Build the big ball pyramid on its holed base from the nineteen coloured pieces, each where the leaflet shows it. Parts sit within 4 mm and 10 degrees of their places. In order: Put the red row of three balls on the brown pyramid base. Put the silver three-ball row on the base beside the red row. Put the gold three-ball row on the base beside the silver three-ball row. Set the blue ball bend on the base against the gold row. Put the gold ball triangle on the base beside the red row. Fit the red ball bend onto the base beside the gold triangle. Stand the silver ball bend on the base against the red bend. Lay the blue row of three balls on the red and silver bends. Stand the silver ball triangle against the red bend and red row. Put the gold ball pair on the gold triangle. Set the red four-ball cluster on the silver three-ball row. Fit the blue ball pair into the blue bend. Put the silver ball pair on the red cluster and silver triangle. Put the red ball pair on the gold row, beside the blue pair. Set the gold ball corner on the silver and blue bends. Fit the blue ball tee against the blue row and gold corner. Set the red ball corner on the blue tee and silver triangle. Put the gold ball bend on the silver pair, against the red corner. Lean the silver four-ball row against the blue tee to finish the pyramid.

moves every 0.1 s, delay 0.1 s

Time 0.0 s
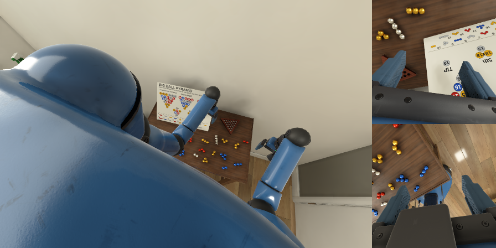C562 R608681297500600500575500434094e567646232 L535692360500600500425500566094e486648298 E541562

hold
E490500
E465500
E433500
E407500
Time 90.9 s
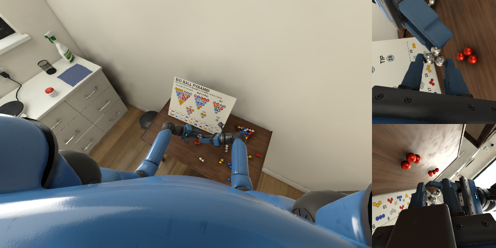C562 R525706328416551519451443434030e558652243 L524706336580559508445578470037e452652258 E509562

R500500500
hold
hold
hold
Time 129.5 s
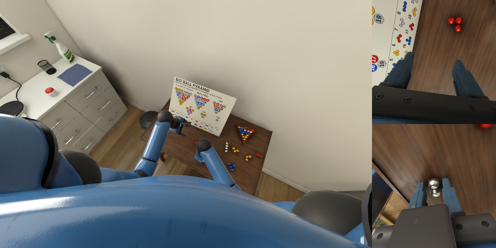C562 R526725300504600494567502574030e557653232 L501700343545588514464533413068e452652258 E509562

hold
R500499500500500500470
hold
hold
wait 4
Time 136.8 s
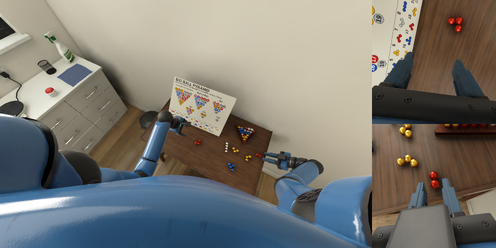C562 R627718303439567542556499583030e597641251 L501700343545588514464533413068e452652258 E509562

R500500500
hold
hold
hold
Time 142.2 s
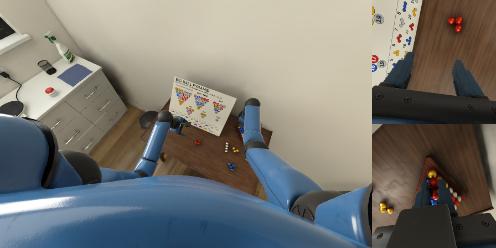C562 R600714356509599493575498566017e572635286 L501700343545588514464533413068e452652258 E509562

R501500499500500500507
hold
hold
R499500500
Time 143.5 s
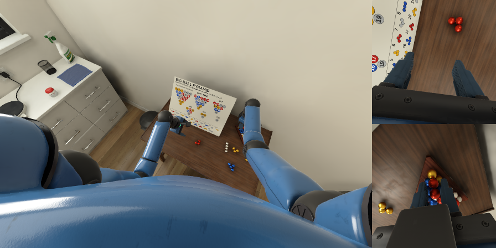C562 R600715355509599493575498566024e572635286 L501700343545588514464533413068e452652258 E509562

hold
hold
R500493500
R498485500500501500506
R494475496501503500500
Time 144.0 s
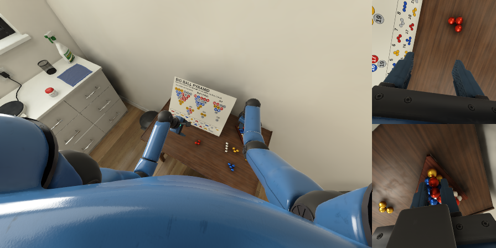C562 R600712355509599493575498566024e571636285 L501700343545588514464533413068e452652258 E509562

R489469488501506501500
R483477473500512501500
R478490461500517501500
R475502455500520502500
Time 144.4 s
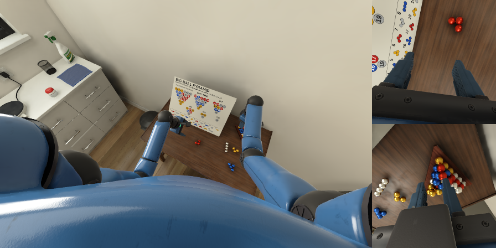C562 R596702349508599493582498558030e568641277 L501700343545588514464532413068e452652258 E509562

R475510454500520502500
R479517458499518501500
R483523463499515501500
R489526474500510501500
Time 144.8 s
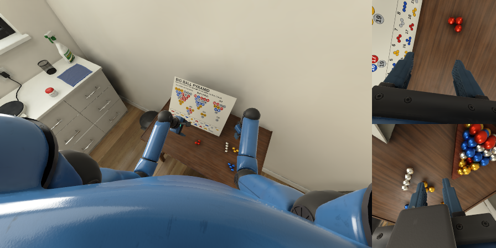C562 R585706330504600492595499532030e562649258 L501700343545588514464533413068e452652258 E509562

R494525485500505501500
R498519493499502500500
R499512497499501500500
R500506500
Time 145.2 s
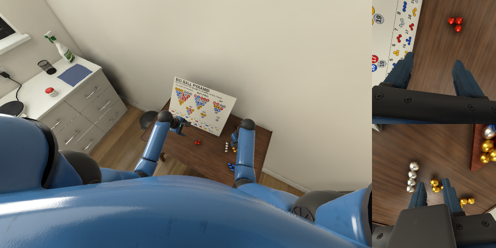C562 R582716322502600491598500522030e560651251 L501700343545588514464533413068e452652258 E509562

R500501500
hold
hold
R500506499
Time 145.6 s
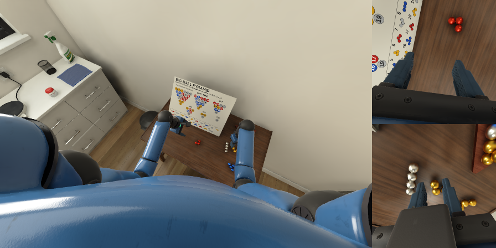C562 R582718322502600490598500522030e560651251 L501700343545588514464533413068e452652258 E509562

R500513498501501500500
R500514498
R500513499500501500500
R500510499
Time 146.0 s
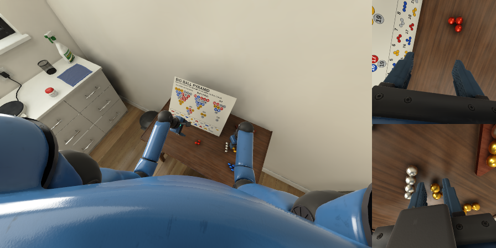C562 R582722321502600491598500521030e560651250 L501700343545588514464533413068e452652258 E509562

R500506499
hold
hold
R500500500500500500470
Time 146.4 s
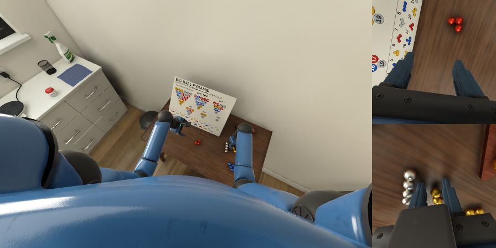C562 R582725321502600491598500520030e560651251 L501700343545588514464533413068e452652258 E509562

hold
hold
hold
hold
hold
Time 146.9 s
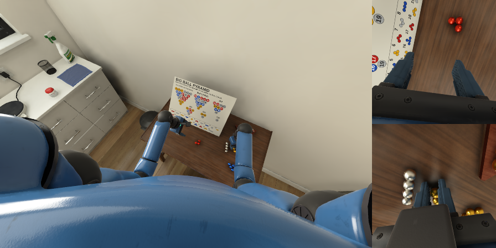C562 R582725321502600491598500520017e560651251 L501700343545588514464533413068e452652258 E509562

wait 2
R499493500
R500485501501500499500
R502475504503502499500
R505467509507504498500
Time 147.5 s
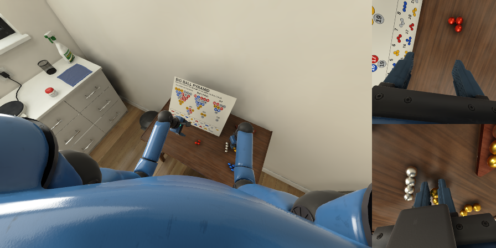C562 R582719322503600493598499519017e560651249 L501700343545588514464533413068e452652258 E509562

R510467515513507497500
R515471520518510496500
R518475523520511496500
R518479524522511496500
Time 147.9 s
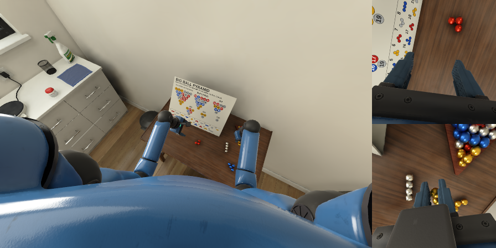C562 R587707329508599514599491506017e559652245 L501700343545588514464533413068e452652258 E509562

R518482526523511497500
R518484526523511498500
R519485526524511499500
R518488525524511500500
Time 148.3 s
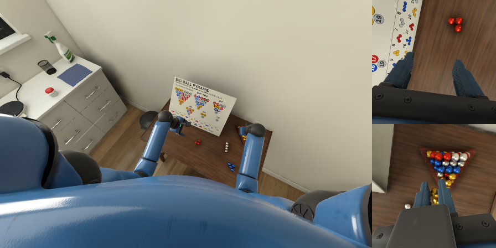C562 R595699340516588544598489486017e558652240 L501700343545588514464533413068e452652258 E509562

R518493524523510501500
R516500522521508501500
R511509515516506501500
R506516509510503501500
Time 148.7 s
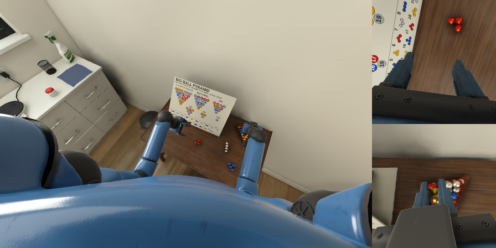C562 R603698351523568569595499469017e557653238 L501700343545588514464533413068e452652258 E509562

R503516504505501500500
R501512501
R499506500
R499502500500500500500
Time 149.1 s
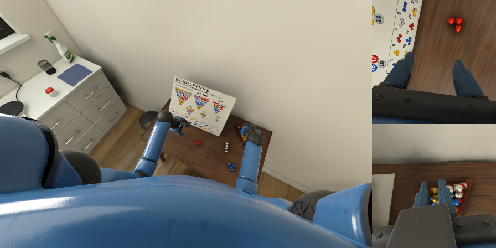C562 R604704352524565572595500468017e558653238 L501700343545588514464533413068e452652258 E509562

hold
hold
R500504500499500501500
R500508500498501503500
